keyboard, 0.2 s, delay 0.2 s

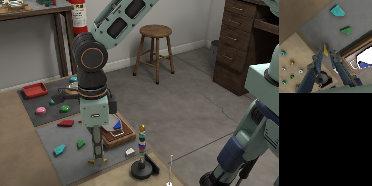R -101 510 539, 0 100 0, -19 0 98, 24. Base. Camera 548, 0 52 85, 100 -1 0

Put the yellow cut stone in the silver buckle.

> f3
